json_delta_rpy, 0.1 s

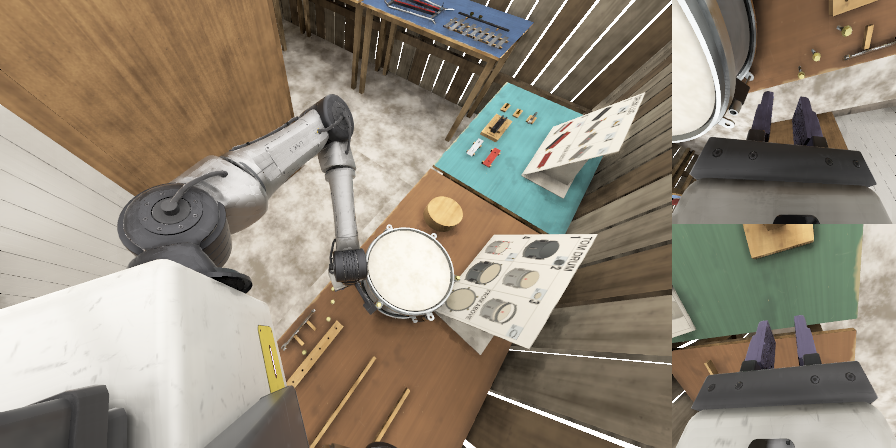R -151 -108 133, -28 -24 -93, -45 89 -9, 27. L 262 183 177, 0 0 -100, -100 -2 0, 27. Base. Head 70 64. Camera 181 58 868, 15 41 -90, 94 -35 0

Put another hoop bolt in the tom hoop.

{"left": {"position": {"x": -9.0, "y": 3.3, "z": -17.9}, "rotation": {"roll": -0.2, "pitch": -0.1, "yaw": -7.2}}}
